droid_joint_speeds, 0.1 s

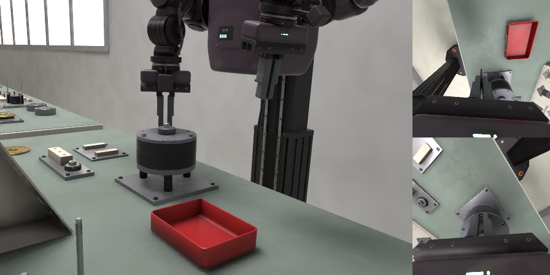R joints 106 9 -107 108 -71 11 -47, 375 26 135, 0 0 -100, -82 57 0, 9. L joints 159 76 -145 133 -84 26 40, 333 285 231, -4 -17 -98, 98 -21 -1, 5. Torso joints 777. Base. Camera 855 725 293, -64 -74 -22, -76 65 4

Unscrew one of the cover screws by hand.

[0.14, -0.04, -0.13, 0.04, 0.17, 0.07, -1.42, 0.94, 0.00, 0.00, 0.00, 0.00, 0.00, 0.00, 0.00, 1.00, 0.000, 0.000, 0.000, 0.00]
